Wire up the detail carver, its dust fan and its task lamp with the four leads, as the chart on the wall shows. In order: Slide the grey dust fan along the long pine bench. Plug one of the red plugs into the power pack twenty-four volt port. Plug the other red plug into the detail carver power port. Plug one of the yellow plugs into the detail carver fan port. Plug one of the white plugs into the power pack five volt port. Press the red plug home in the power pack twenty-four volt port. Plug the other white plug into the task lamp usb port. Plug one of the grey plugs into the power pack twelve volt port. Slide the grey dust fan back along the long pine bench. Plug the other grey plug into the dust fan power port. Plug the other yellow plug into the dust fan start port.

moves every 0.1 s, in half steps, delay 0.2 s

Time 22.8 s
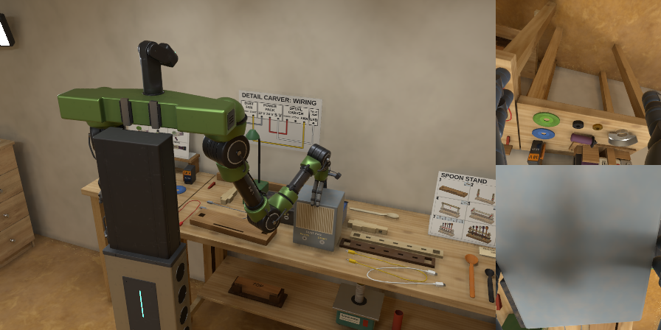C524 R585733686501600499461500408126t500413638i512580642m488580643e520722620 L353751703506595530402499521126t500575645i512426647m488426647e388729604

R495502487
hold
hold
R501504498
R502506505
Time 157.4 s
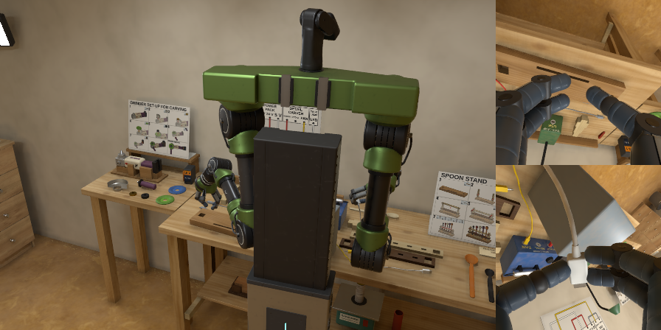C524 R609712638440572534422457455012t500485627i512514630m488514630e600704539 L465732665507595530402500522015t500517645i512484646m488484646e510703567

R439438526516458518500
R448436523521460516500
R456434522525462513500
R464430522530464511500
R471428522532466512500
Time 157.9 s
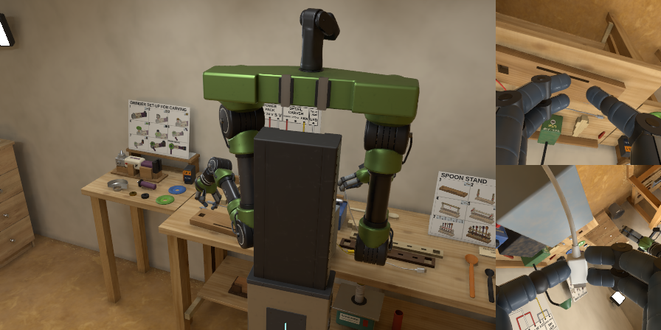C524 R596700643425561524443457430012t500485627i512514630m488514630e604706549 L465733665507595530402500522015t500517645i512484646m488484646e510703567

R479436517528472510500
R486448511523478508500
R491466505
R496482500507492503500
L499498497
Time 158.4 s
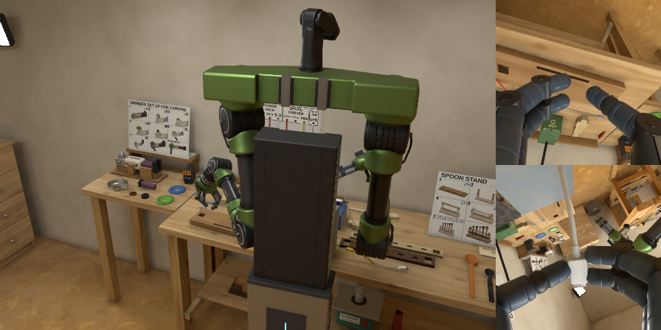C524 R592688647418553519460469414012t500485627i512514630m488514630e607706557 L465733665507595530402500522015t500517645i512484646m488484646e510703567

hold
R499498497
hold
hold
hold
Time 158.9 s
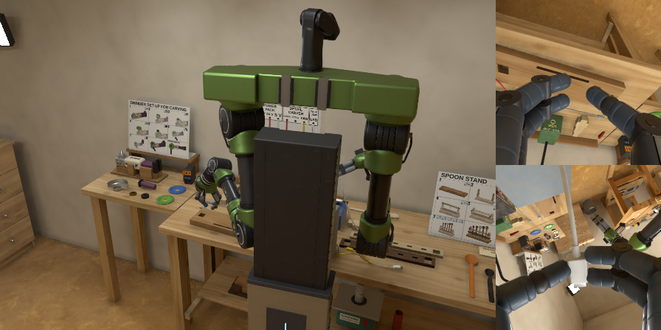C524 R592687647417552518462469413012t500485627i512514630m488514630e607706557 L465732665507595530402500522015t500517645i512484646m488484646e510703567

hold
R506486501502500501500
R513472506506500502500
R524452510509500504500
R532440512512500507500
R539430510514498508500
R542426509514498508500
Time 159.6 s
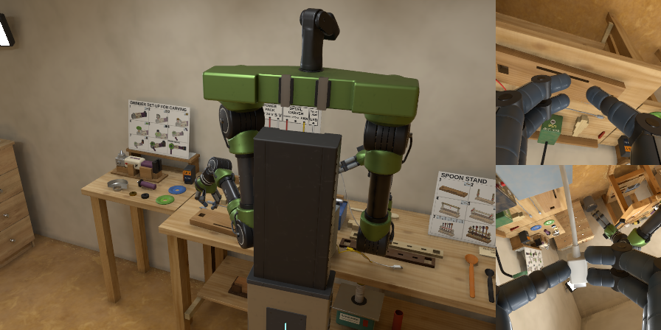C524 R595681649416550520462472412012t500485627i512514630m488514630e609706562 L465732665507595530402500522015t500517645i512484646m488484646e510703567

R543424506514498508500
R542424503514498508500
R544426499516500509500
R545426498516500509500
R548424495517502512500
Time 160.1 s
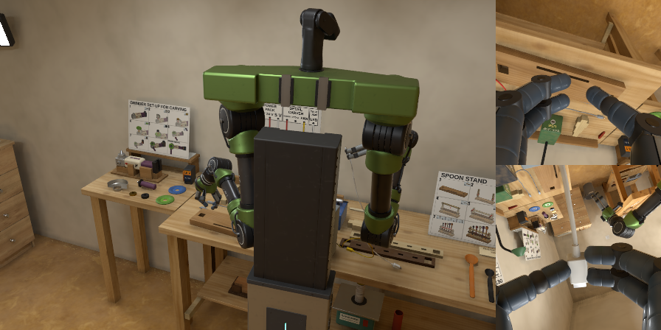C524 R603666651413543524464479409012t500485627i512514630m488514630e616704572 L465732665507595530402500522015t500517645i512484646m488484646e510703567

R547424492517504512500
R541436492515506511500
R532450492511504509500
R518470493508502508500
hold
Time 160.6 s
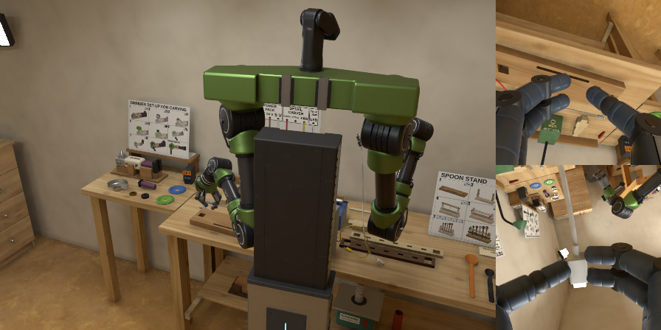C524 R612652650411534531463486408012t500485627i512514630m488514630e624702577 L465732665507595530402500522015t500517645i512484646m488484646e510703567

hold
hold
R499498497
hold
hold
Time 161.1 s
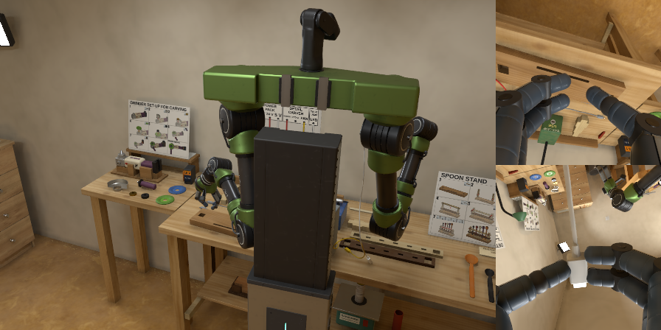C524 R613650649410531531463487408012t500485627i512514630m488514630e624702577 L465732665507595530402500522015t500517645i512484646m488484646e510703567

hold
hold
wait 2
R506492496502502501500
R515484496502504501500
R527470492504506502500
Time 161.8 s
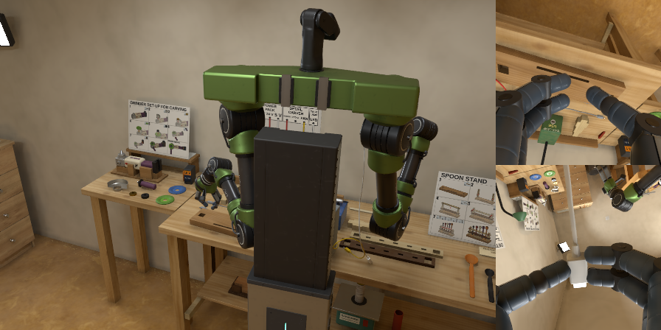C524 R613650649410531531463487408012t500485627i512514630m488514630e625702577 L465732665506595530402500522015t500517645i512484646m488484646e510703567

R535460489506508501500
R541454485507508503500
R544452484507508503500
R544452484507508503500
R542452483507510503500
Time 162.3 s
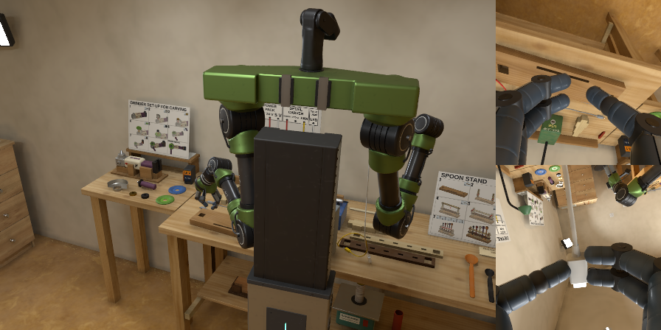C524 R620644648412529537459490409012t500485627i512514630m488514630e631700580 L465732665507595530402500522015t500517645i512484646m488484646e510703567

R542450483509510504500
R543450486509510504500
R541450485509508504500
R541452485507508503500
R534458486506508502500
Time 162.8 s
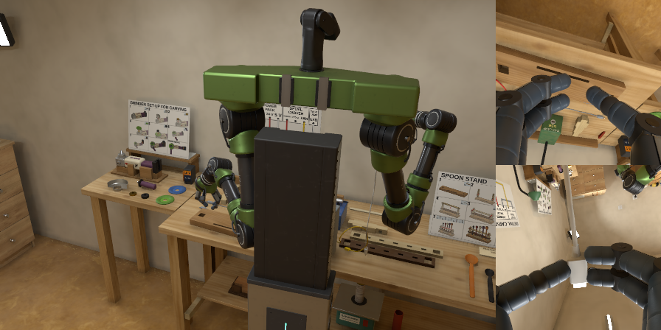C524 R629634645414525544453494412012t500485627i512514630m488514630e639696581 L465732665507595530402500522015t500517645i512484646m488484646e510703567

R528466490506506502500
R516480494
hold
hold
hold
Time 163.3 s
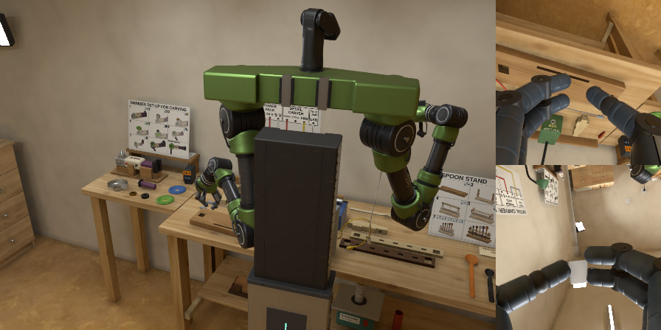C524 R635628644415522548450496414012t500485627i512514630m488514630e644694582 L465732665506595530402500522015t500517645i512484646m488484646e510703567

hold
R499498497
Rt500509496m500493497
hold
hold
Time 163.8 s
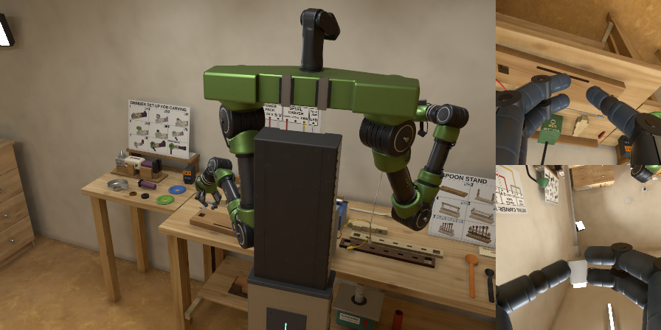C524 R635627644415521549450496414012t500485627i512514630m488514630e645694582 L465732665506595530402500522015t500517645i512484646m488484646e510703567

R497498497
R498496499
R503488508500502500500
R510478517
R518464529502504501500
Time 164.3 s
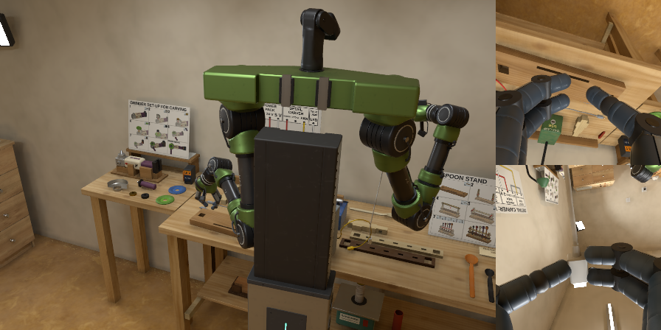C524 R635627644415521549450496414012t500485628i512514630m488514630e645694582 L465732665506595530402500522015t500517645i512484646m488484646e510703567

R522452536503506499500
R524444541503506499500
R521440542503506499500
R517438542503506499500
R513436540503506499500
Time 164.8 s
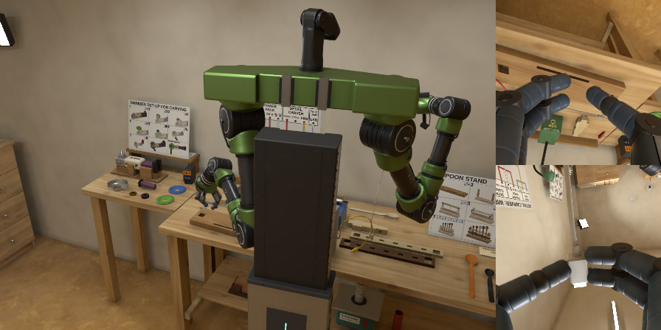C524 R640619651417521551447497415012t500485628i512514630m488514630e652687590 L465732665506595530402500522015t500517645i512484646m488484646e510703567

R507436534502508501500
R505434528
R501434522
R501432522
R498432521
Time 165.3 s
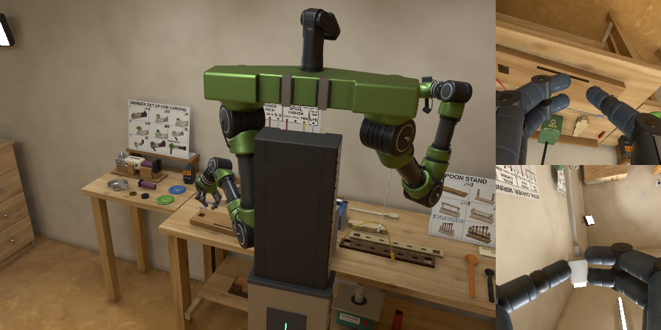C524 R642607658419521555444498417012t500485628i512514630m488514630e659677599 L465732665506595530402500522015t500517645i512484646m488484646e510703567

R493432521
R487430520500498500500
R483428519
R477426518
R474428515502498501500
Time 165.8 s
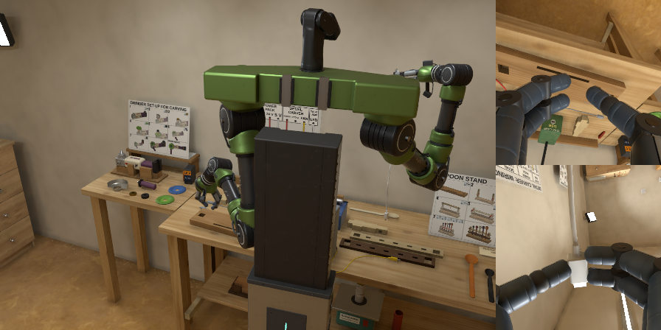C524 R642593663419521554444498417012t500485628i512514630m488514630e664665608 L465732665506595530402500522015t500517645i512484646m488484646e510703567

R476436511
R480450506
R486468503
R492484499
hold
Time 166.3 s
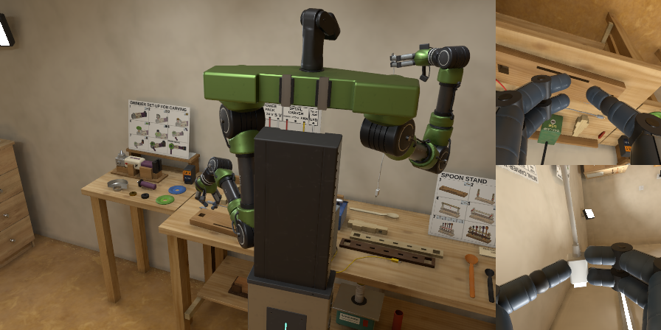C524 R638581666418520554445498417012t500485628i512514630m488514630e666655615 L465732665506595530402500522015t500517645i512484646m488484646e510703567

hold
hold
R497498497
hold
R495498496
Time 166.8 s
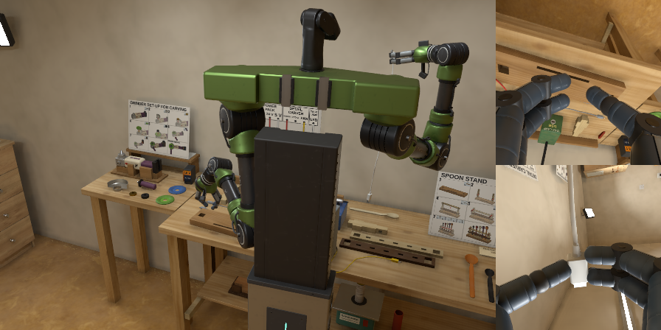C524 R638580666418520554445498417012t500485628i512514630m488514630e666654615 L465732665506595530402500522015t500517645i512484646m488484646e510703567

hold
R495498496
hold
Ri500493497
hold
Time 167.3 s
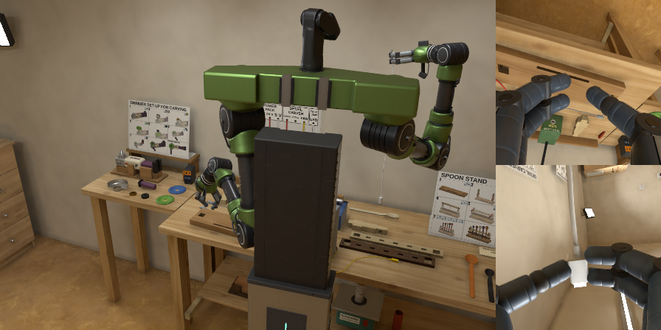C524 R637580666418520554445498417012t500485628i512514630m488514630e666654615 L465732665506595530402500522015t500517645i512484646m488484646e510703567

hold
hold
hold
hold
hold
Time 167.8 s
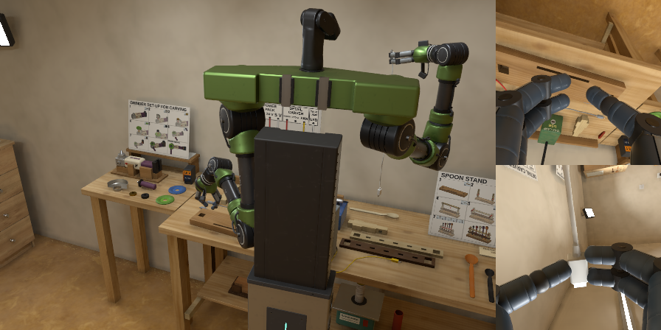C524 R637580666418520554445498417012t500485628i512514630m488514630e666654615 L465732665506595530402500522015t500517645i512484646m488484646e510703567

hold
hold
B501502501
B503508504
B505517507
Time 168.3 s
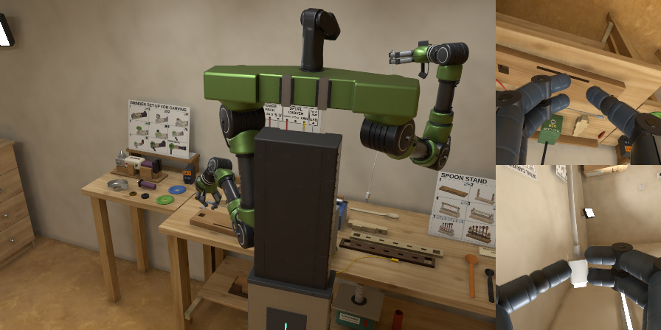C524 R637580666418520554445498417012t500485628i512514630m488514630e666654615 L465732665506595530402500522015t500517645i512484646m488484646e510703567

B508525510
B511532513
B513539517
B514546520
B516552522
